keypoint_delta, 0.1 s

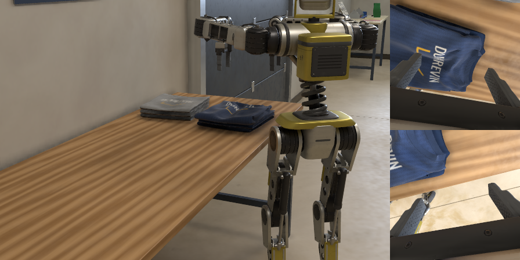R 390 404 2426, 4 100 8, 42 -9 90, 103. L 137 403 2420, 0 100 0, 42 0 91, 104. Base. Camera 1457, 0 29 96, 100 1 0

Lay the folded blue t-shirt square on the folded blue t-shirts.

R510495501498501494503499506 L489495487502500507497500495 B500500500
